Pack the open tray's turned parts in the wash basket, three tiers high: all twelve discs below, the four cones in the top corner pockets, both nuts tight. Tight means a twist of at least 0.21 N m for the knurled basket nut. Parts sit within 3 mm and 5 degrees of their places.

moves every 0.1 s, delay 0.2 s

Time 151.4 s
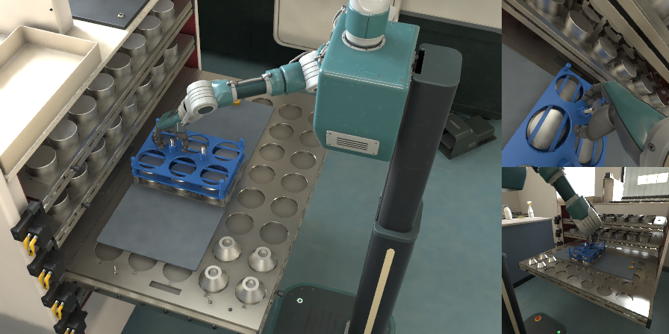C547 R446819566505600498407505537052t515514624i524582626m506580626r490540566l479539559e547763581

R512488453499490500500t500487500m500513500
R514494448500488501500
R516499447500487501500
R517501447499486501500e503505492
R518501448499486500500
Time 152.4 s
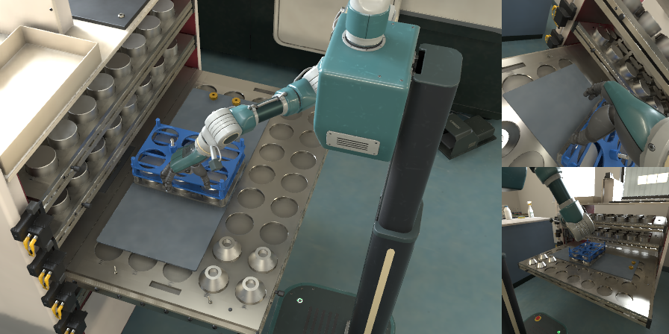C547 R460813520502600500400502495085t515497625i524597626m506597626r490540566l479539559e550768573

R525507451500484501500
R526508452500484501500e500504489
R528509453499484501500
R529510454499484501500
R531512455499485500500
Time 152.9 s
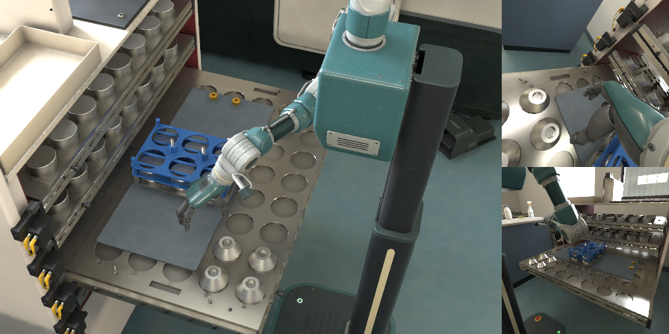C547 R473816495501600500406501467085t515497625i524597626m506597626r490540566l479539559e552771566

R532514457499486500500
R533516460499487501500
R535519463500488501500
R533522469500489501500
R529524475500491501500e506503492
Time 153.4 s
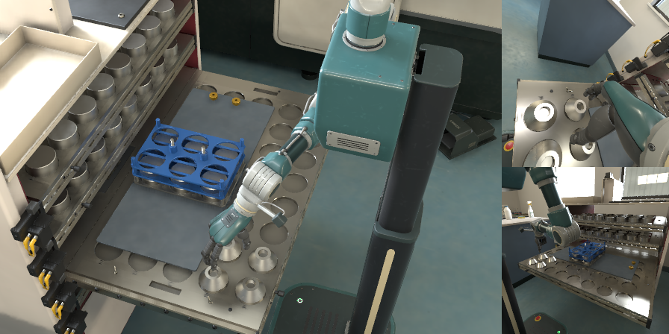C547 R489824473499600499417499444085t515497625i524597626m506597626r490540566l479539559e554774559

R520522484499493500500e503502496
R511518492499496500500e502501498
R504511498
R501504499
hold
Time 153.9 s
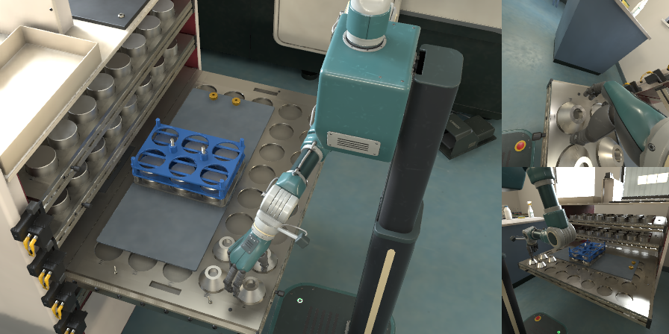C547 R500834464499600498425498434085t515497625i524597626m506597626r490540566l479539559e557775555

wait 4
R500501500
hold
hold
hold
R501508499501499500500
R502516500
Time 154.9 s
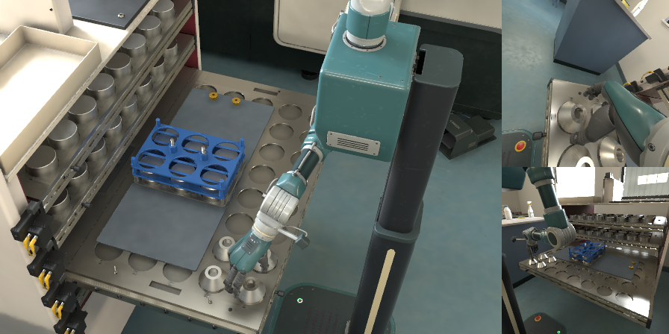C547 R500835465499600498425498434085t515497625i524597626m506597626r490540566l479539559e558775555

R502519500
R501516500
R501512500
R500509499t500502500i500498500m500498500
R500507499t500504501i500499500
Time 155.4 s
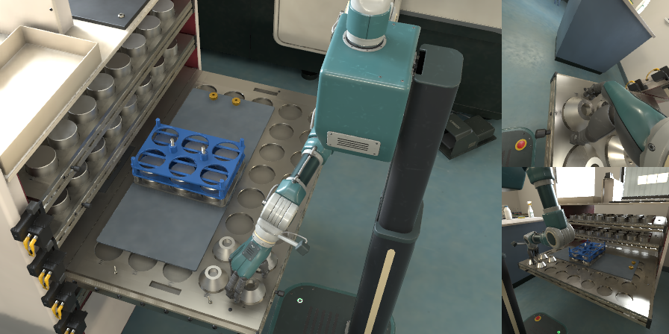C547 R500842465499600499425498433085t515497625i524597626m506597626r490540566l479539559e558776553

R500506499t500513501i500494501m500494500r500500498l500500498
Rt501522501i499490501m500490500r500500497
Rt502533499i499486501m500485499l501500497
Rt502537497i499486500m500485499r500500497
Rt503537495i499484499m500486498r500500497l501501498
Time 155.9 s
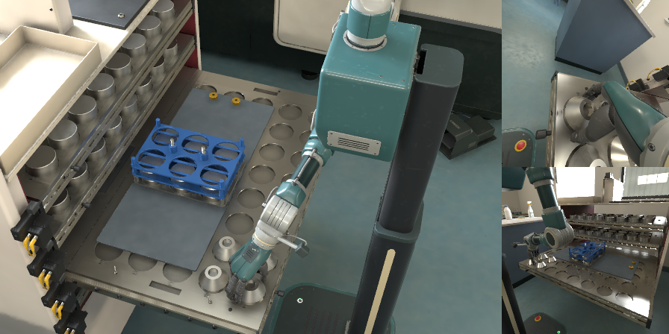C547 R500843465499600499425498433073t514502625i523590626m506590625r490540564l479539558e558776552

R501507501i499483499l500500498
Rm500486498r500500497l500500498
Rt503537494i499483499m500485498l500500498
Rr500501497l500501498
hold
Rt503538494i499482499m500484498r500501498l500501498
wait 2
R501504500m500484497r500501499l500501499
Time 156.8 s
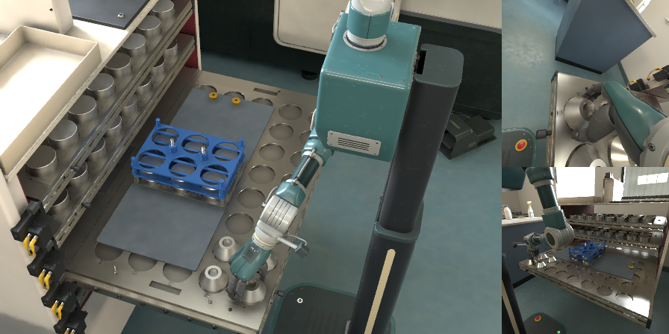C547 R500843465499600499425498433068t514504625i524588626m506587625r490541557l478541552e558776552

R500501499
R500498499
R500496499r499501499
R500493499
R500489499
R500482500500501500500
R499474503
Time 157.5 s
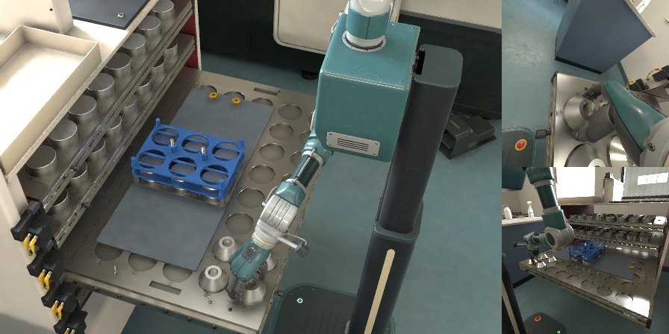C547 R500842465499600499425498433068t514505625i524588626m506587625r490542556l478542551e558776553

R496466513500502500500
R492461524500504500500e497493525
R488460535500505500500
R487463541500505500500
R486468546500506500500
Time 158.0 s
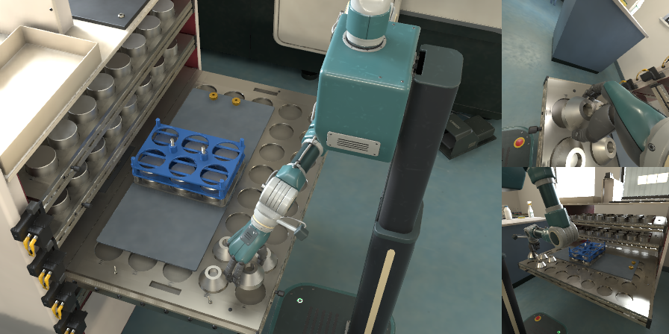C547 R498828470499600499423498436068t514505625i524588626m506587625r490542556l478542551e558774559

R485472548500506500500
R484476550501507500500
R483479551501507500500
R483482551500507500500
R483484552500507500500e502472537
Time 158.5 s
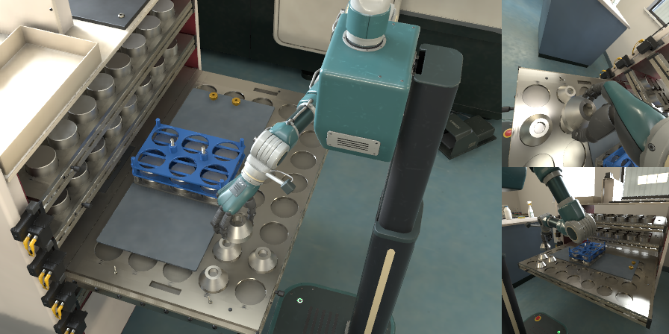C547 R491813495498600499417498445068t514505625i524588626m506587625r490542556l478542551e559766578

R483487553500507500500i498481498r500501500
R483490554500506500500
R483494554500506500500
R483498553501506500500
R485507547501505501500
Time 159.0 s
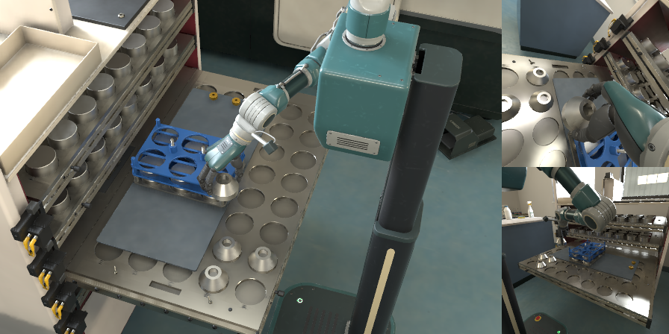C547 R482806522499600498411498455068t514505625i524588626m506587625r490543556l478542551e561752595

R487515539500504501500
R494520523500503500500
R498519509500502500500
R501512500
hold
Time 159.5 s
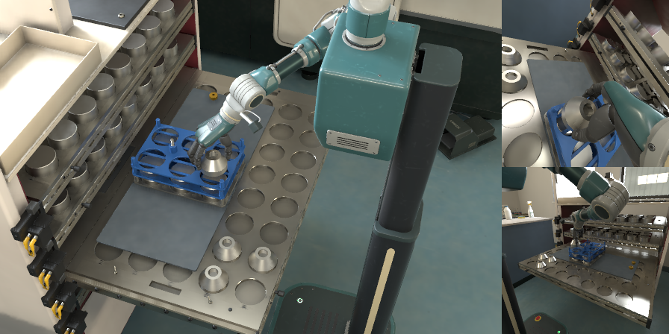C547 R475811545498600499407498463068t514505625i524588626m506587625r490543556l478542551e563744602

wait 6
R501498498
hold
hold
hold
R500503499501500501500
R501508500503500501500
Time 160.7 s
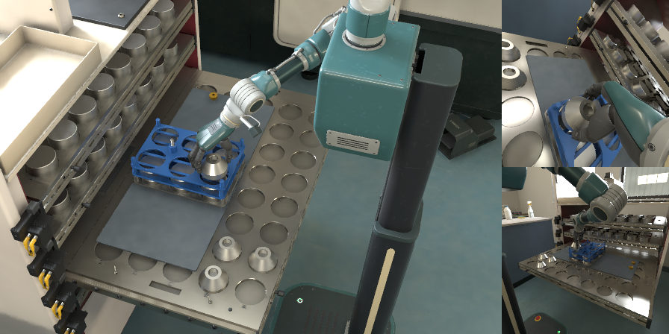C547 R475814545498600499407498463068t514505625i524588626m506587625r490543556l478542551e563745601

R501511500
R501510499
R501508499501500501500
R501506499t503529497i498486500m500488498
R500503499t501510500i499495500m500496500
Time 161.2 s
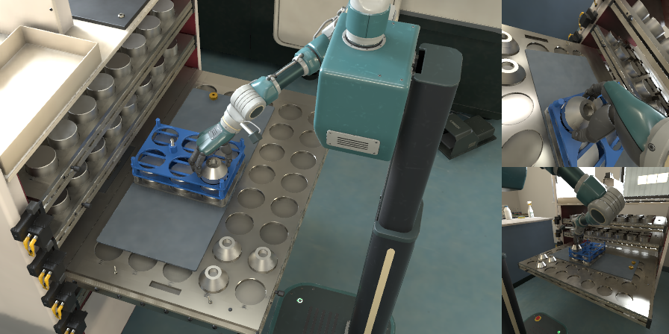C547 R475819545497600501407498463068t514505625i524588626m506587625r490543556l478542551e564747600

Rt500499500i500501500m500501500
R501499499t499499500i500501500m500501500
Rt499499500i500502500m500502500
Rt500499500i500502500m500502500
Rt500495500i500505500m500507500r500499501l500499501
Rt500494500i500505500m500507500r500500503
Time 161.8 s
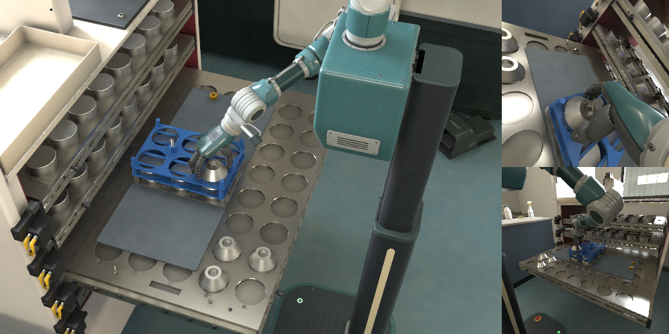C547 R475820545496600502407497463074t514502625i524591626m506590625r490543556l478542551e564748599

Rt500496500r500499504l500499504
Rr500497505l501497505
Rt501500500r500498506l501499506
hold
Rr500501503l500501503
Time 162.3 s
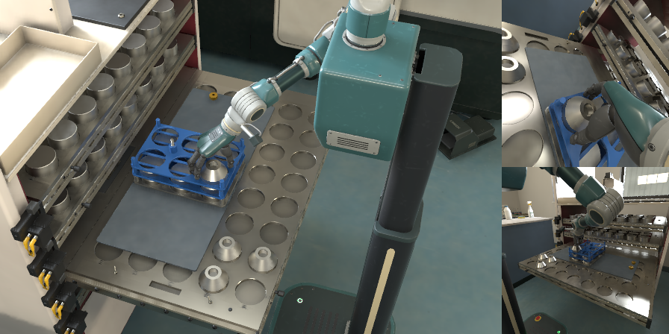C547 R475821545496600502407497463085t514496625i524596626m506597625r490540561l478539555e564748599

Rr500500502
R501499498
R502492496l501499501
R505486491500498500500
R513486477500494500500
R522492462500489499500
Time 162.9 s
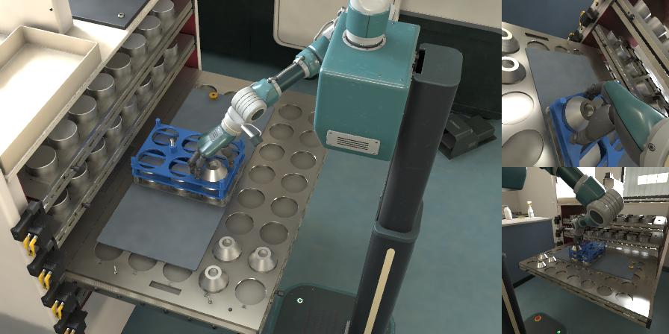C547 R475820545496600502407497463085t515497625i524596626m506597625r490540566l478539559e564748599

R527497452499485499500
R528500450499483499500e494506494
R528503450500481499500
R528505451500480499500
R528508452499480499500
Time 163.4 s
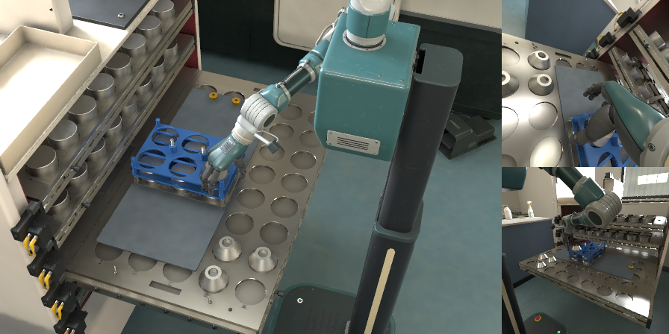C547 R486816527497600500416498445085t515497625i524596626m506597625r490540566l479539560e564750597

R527511453499480499500
R527516453499480499500
R526520454499481499500
R523525459499484499500
R519528467499487499500
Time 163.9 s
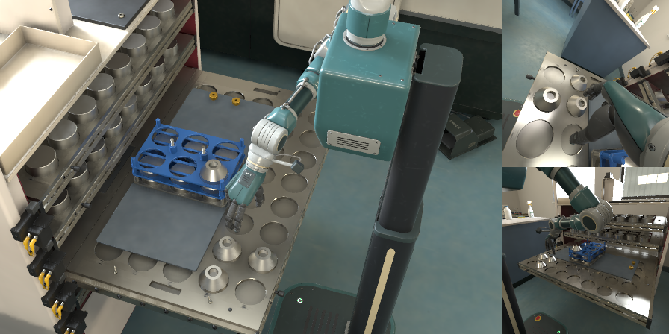C547 R500821502498600499441499419085t515497625i524596626m506597625r490540566l479539560e558757590

R513526479500490500500
R507521489500494500500
R503512496
hold
hold
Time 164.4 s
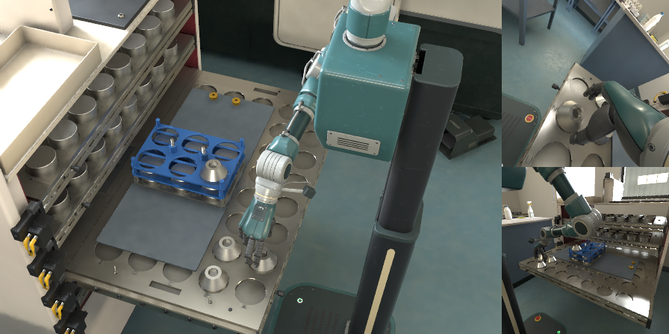C547 R508834488499600499460499408085t515497625i524596626m506597625r490540566l479539560e553763581

R500500499500500500500
hold
hold
hold
R501508499
R501515500
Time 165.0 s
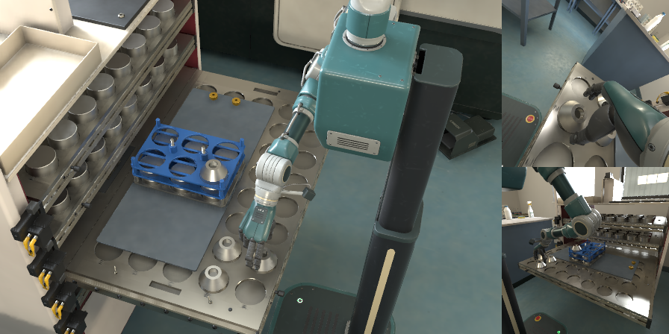C547 R508835488500600498460498408085t515497625i524596626m506597625r490540566l479539560e552763581

R502518500
R501517500
R501513499
R501509499t500502500i500498500m500498500
R501506499t500503500i500499500
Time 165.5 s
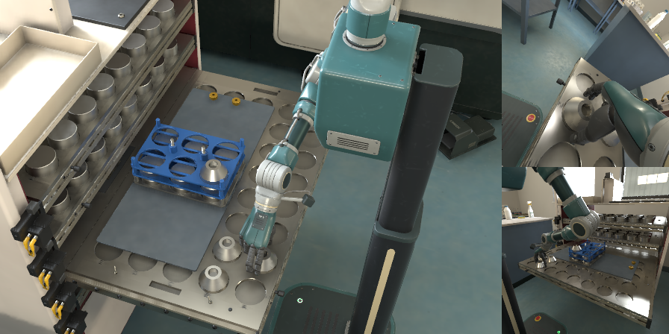C547 R508842488500600498460498408085t515497625i524596626m506597625r490540566l479539560e552764579

R500505499t500512501i499494501m500493500r500500498l500501498
Rt501522501i499490501m500489500r500500497l501500497
Rt501527501i499488501m500487500l501500497
R501505500t502536498i499485500m500485499r500500497l501500497
Rt502535496i499485499m500487498r500500497
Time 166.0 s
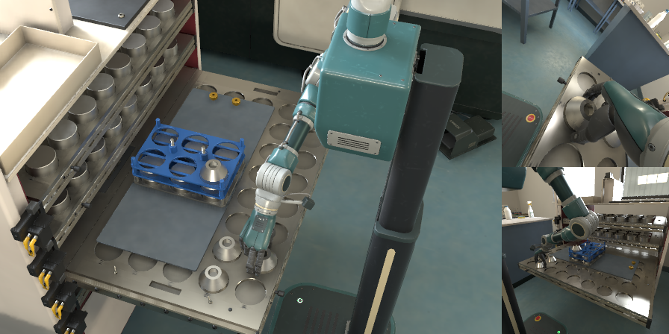C547 R508843487500600498460498408073t515502625i523590626m506589625r490540564l479539558e552765578

R501506500t502536495i499483499m500486498l500500498
Rm500485498r500500497l500500498
Rt502537495i499483499l500500498
Rt502537494r500501497l500501498
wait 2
Ri499483499m500485498r500501499l500501499
hold
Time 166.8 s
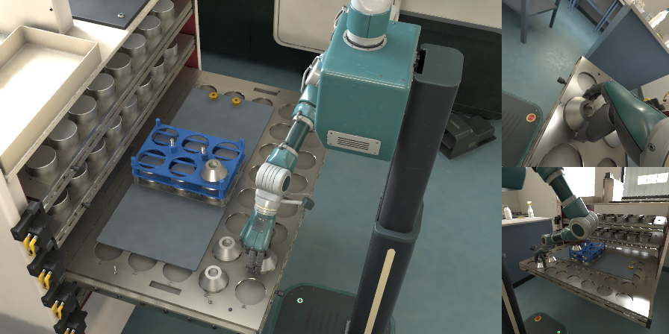C547 R508843487500600498460498408069t515504625i523588626m506587625r490541558l479540552e552765578

hold
R501503500r499501499l500501499
R501500499
R500498498
R500496498
R500492498
R500489499
R500484500500501501500
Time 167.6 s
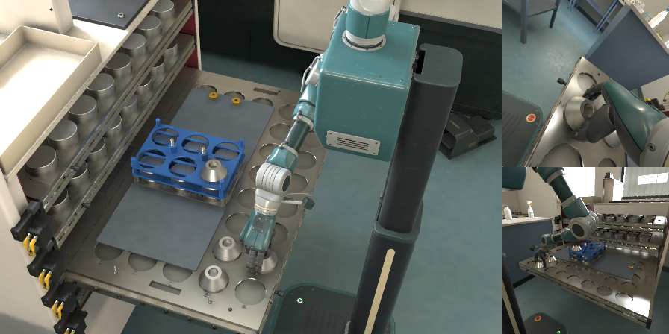C547 R508843487500600498460498408068t515505625i524588626m506587625r490542556l478542551e552765578

R499477503500503500500
R497468511500507500500
R494463520500510500500
R491463529500513500500
R488465536501516500500
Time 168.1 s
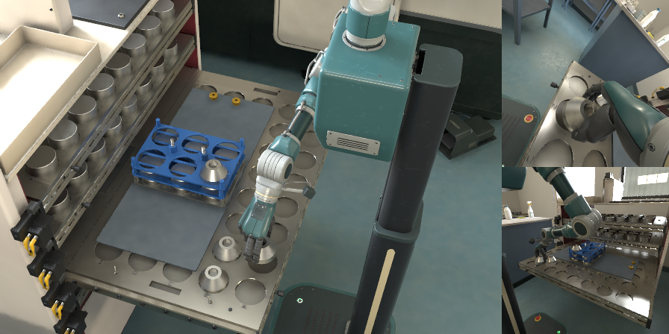C547 R507831491499600498454498411068t515505625i524589626m506587625r490542556l478542551e555763582

R487469541501518500500
R487472542500518500500e518478525
R487476543500518500500e516477523
R486480543501519500500e516478520
R487483543501519500500
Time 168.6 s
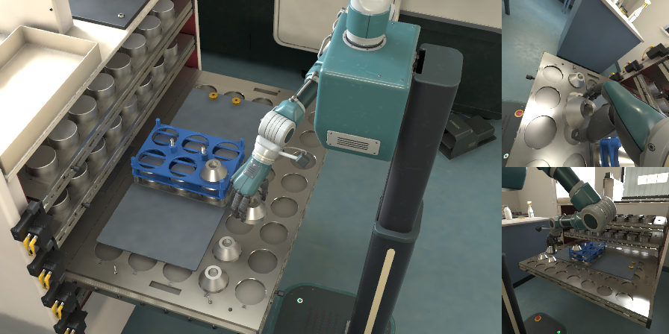C547 R501815511499600498430498429068t515505625i524589626m506587625r490542556l478542551e565754594

R486484543500519501500
R486487544500519501500
R486488545501519500500
R486490547501518500500
R485492549500518500500
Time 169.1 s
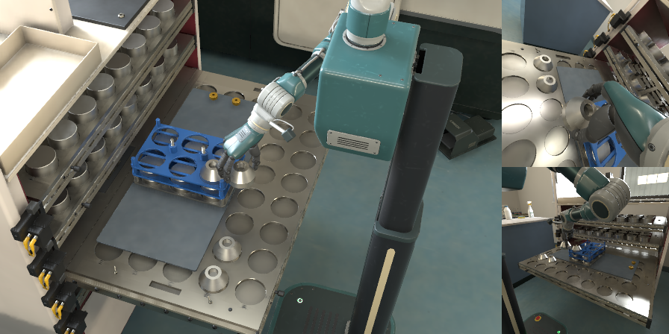C547 R493808534498600498410498456068t515505625i524589626m506587625r490542556l478542551e573743602

R484496550500518501500
R484500549501517501500t503536495i498482499m499484497r500501499
R487508542501514500500
R490516533500512500500
R495520518500509500500
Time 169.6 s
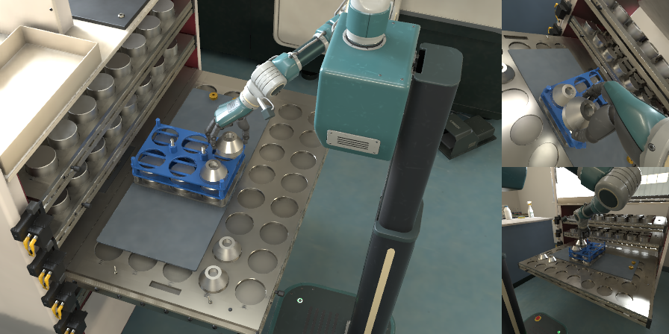C547 R485806560498600499401498486068t515505625i523589626m506587625r490543556l478542551e577734607

R498517506501505500500
R500509500501502500500
hold
R501499499
hold
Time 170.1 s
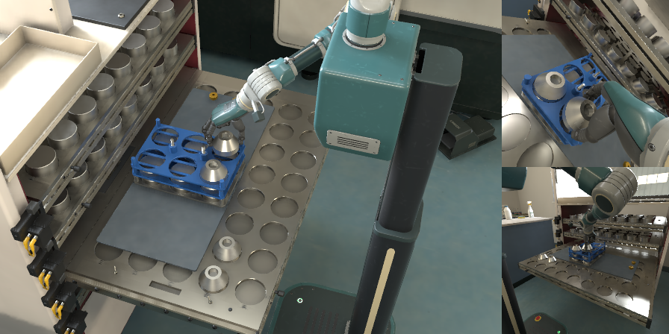C547 R483814567498600499400498497068t515505625i523589626m506587625r490543556l478542551e577738605

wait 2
R501504500502500501500
R501509500503500501500
R501511499
R500510499502500500500
R500508500
R500506499t501528498i500486500m501488498
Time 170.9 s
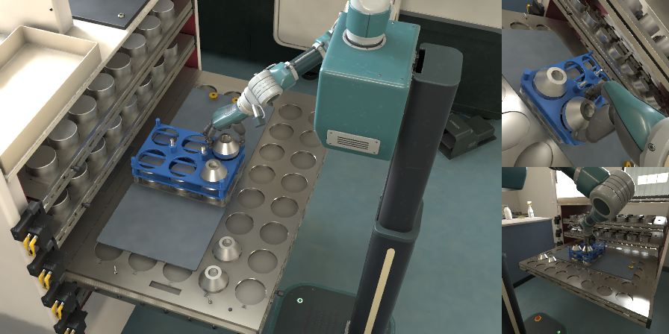C547 R483818568497600502400497497068t516505625i523589626m506587625r490543556l478542551e578740604

Rt500509500i500495500m500496499
R501500499t500499500i500501500m500501500
Rt500499500i499502500
Rt500499500i499502500m500502500
Rt500498500i500502500m500502500
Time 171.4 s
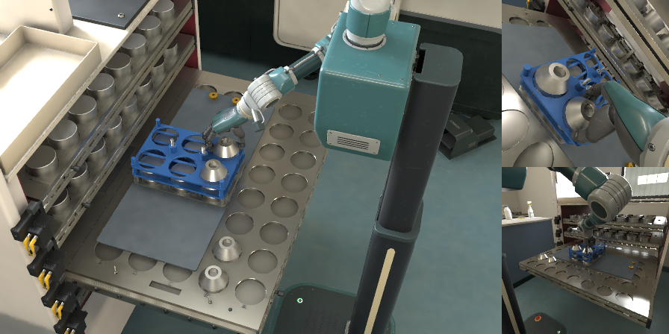C547 R483821568497600503400498497071t515503625i523589626m506588625r490543556l478542551e577742602

Rt500495500i500505500m500507500r500499501l500499501
Rt500494500i501507500m500507500r500499502
Rt500496500i501504500r500500505l501498505
Rt500499500r500499504l501499503
Rr500499507l501499506
hold
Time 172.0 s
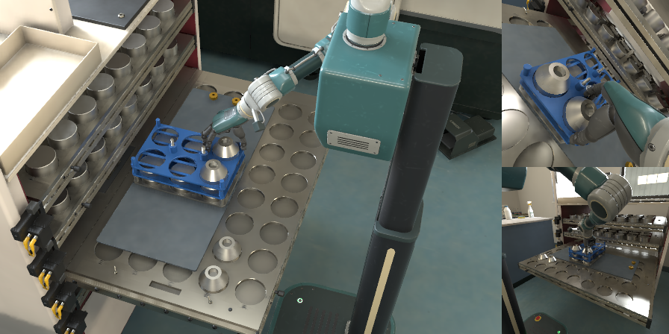C547 R483821568497600503400497497086t515496625i524597626m506596625r490542559l478540554e577742602

Rr500499504l500499504
Rr500500502
R500498499
R501491498r500500501
R502482495500499500500l501500500
R507475484500497500500
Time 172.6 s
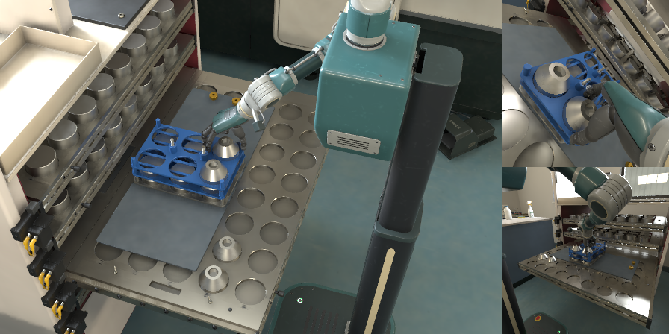C547 R483821568497600503400498497086t515496625i524597626m506597625r490541566l478539559e577742602

R512473471500494500500e502489507
R516476459500492500500
R515481452499491500500
R513488448499490499500
R510493447499489499500
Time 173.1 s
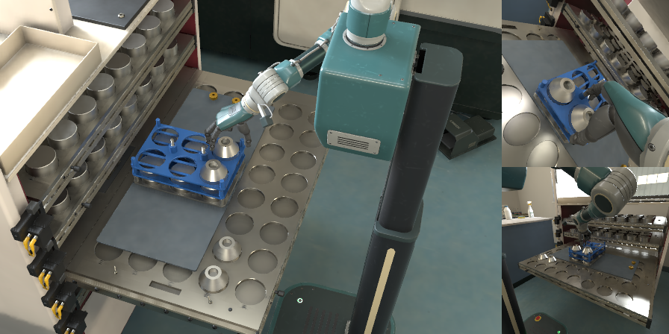C547 R487809558497600503401497490086t515496625i524597626m506597625r490540566l479539559e578738605

R506498446499488499500
R504503445499487499500
R500508446499487499500
R497513448500488500500
R494519450499488500500e477525474
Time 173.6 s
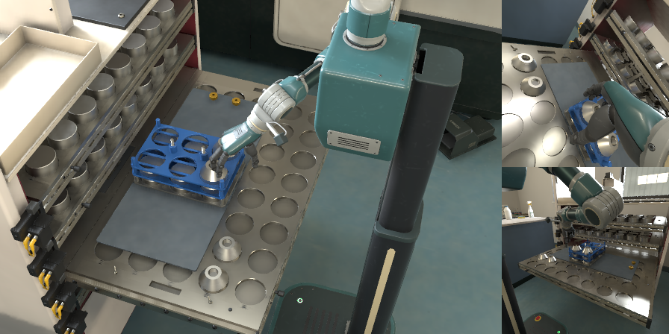C547 R491807530498600501405498470086t515496625i524597626m506597625r490540566l479539559e574750596

R493524452499488500500e476522475
R491530457499489499500
R490535462499490499500
R491538471499491500500
R493537479499493501500
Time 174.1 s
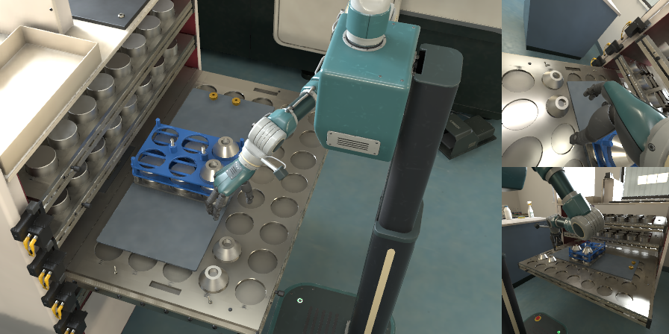C547 R488817505498600500413498450086t515496625i524597626m506597625r490540566l479539559e562763582

R496530488499495500500
R498522495500497500500
R499511499
R501504499
hold
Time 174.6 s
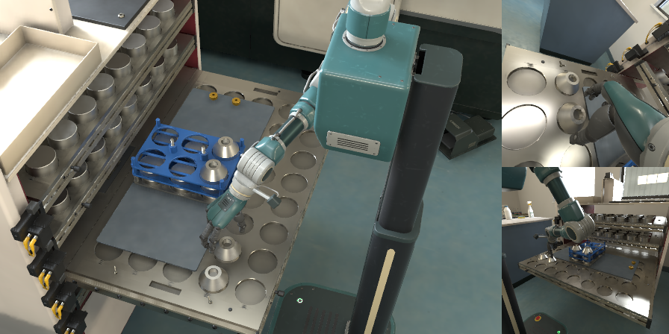C547 R484834496499600499420498441086t515496625i524597626m506597625r490540566l479539559e555768574

hold
hold
R501508500
R502515501
R502518501499500500500
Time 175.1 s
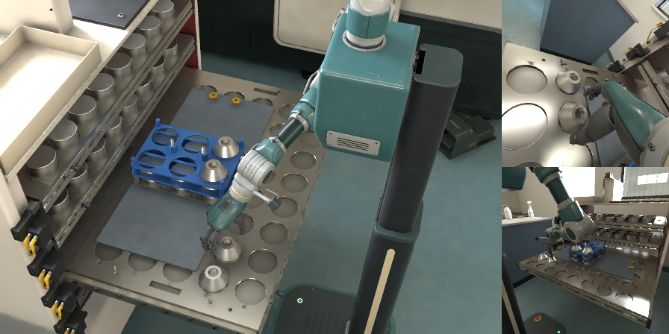C547 R484835496499600499420498441086t515496625i524597626m506597625r490540566l479539559e556768574

R501516500
R501513499
R501510499t500502500i500499499m500498500
R501507499t500503500i500501500
R501505500t500513501i500496501m500493500r500500498l500500498
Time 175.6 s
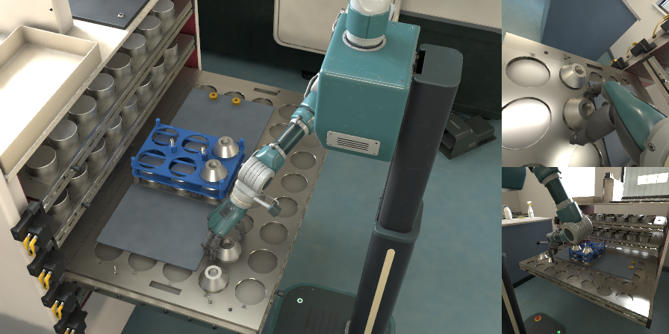C547 R485843496499600498420498441086t515496625i524597626m506597625r490540566l479539559e556769572

Rt501523501i499490501m500489500r500500497
R502505500t501535499i499484501m500483499l501500497
R501506500t502539497i499484500m500484498r500500497
Rt502537495i499484499m500484498r500500497l501501497
Ri499483499m500484498
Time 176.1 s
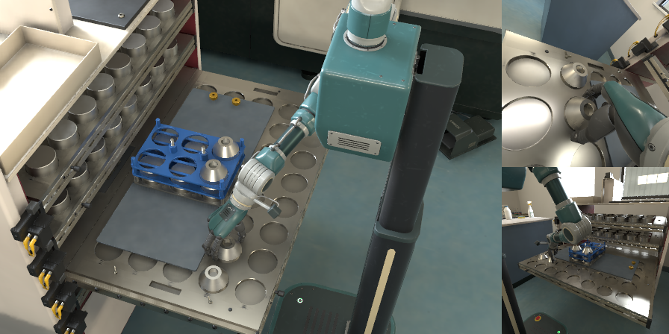C547 R485843496499600498420498441071t515503625i523590626m506588625r490540564l479539557e556769571

Rt503537494r500500497l500500498
Rm500483497l500500498
Rt503538494i499483499r500501497l500500498
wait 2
R501503500r500501498l500501499
R501500499
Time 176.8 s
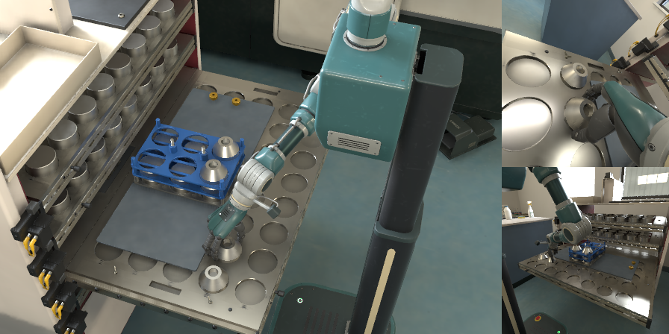C547 R485843496499600498420498441068t515504625i523589626m506587625r490541558l479540552e556769571

R501498499
R501496499r499501499l500501499
R500492498
R500489499
R499483500500502500500
R496475504500504500500e500496508
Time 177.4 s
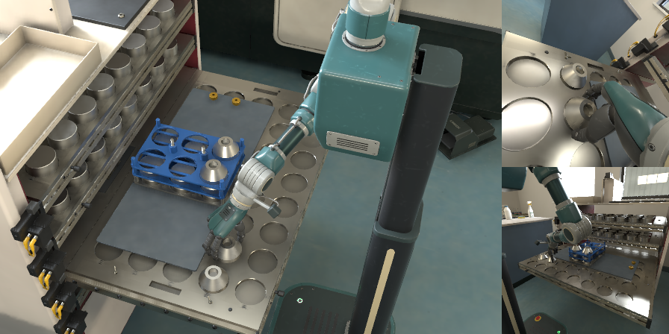C547 R485842496499600498420498441068t515505625i523589626m506587625r490542556l478541551e556769572

R488467512500508500500e500494510
R480465522501513500500e500494511
R474467530501517500500e499495509
R471470533500518501500e498496507
R469475535500519501500e496497505
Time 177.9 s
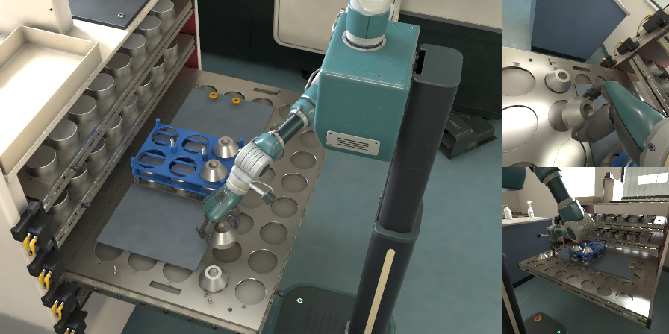C547 R480830501499600498413498450068t515505625i524589626m506587625r490542556l478541551e557767575

R470480535501520500500e494498502
R471483534501520500500
R471485533501520500500
R471488534500520500500
R470490534500520500500
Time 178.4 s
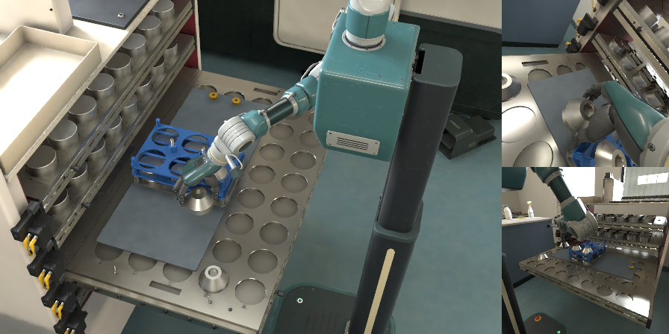C547 R465818520498600499402498483068t515505625i524589626m506587625r490542556l478541551e555766577

R469491535501520501500
R469493536501520501500
R467494538501520500500
R466496540500519500500e475496496
R466497539500517501500
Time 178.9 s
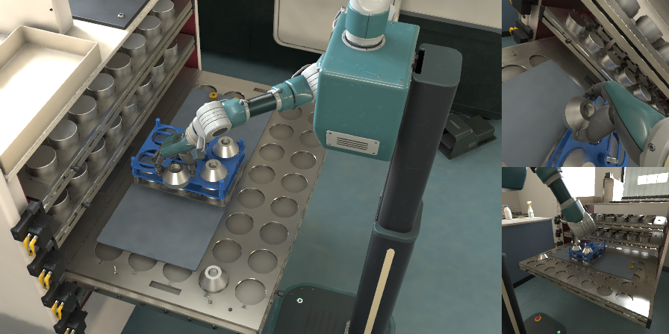C547 R449814538498600499402498518068t515505625i524589626m506587625r490542556l478541551e548767574

R470499536501514501500
R477500526501510501500
R485501517501507501500
R493501508
hold
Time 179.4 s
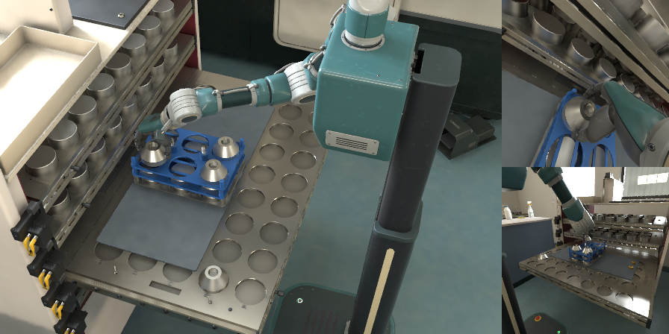C547 R433814558498600500411498545068t515505625i524589626m506587625r490542556l478541551e536765571

R501498499500500500500
hold
hold
hold
R500503500501500500500
R500508500502500499500
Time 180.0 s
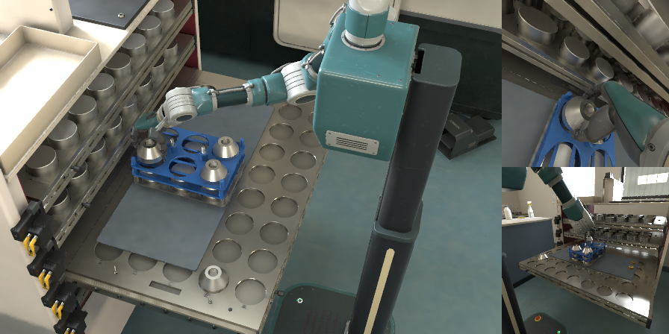C547 R431814560498600500412498547068t515505625i524589626m506587625r490542556l478541551e535764571

R500510500
R500509499
R501507499
R501506498t501529497i499487500m500487498
Rt500510500i500496500m500496500
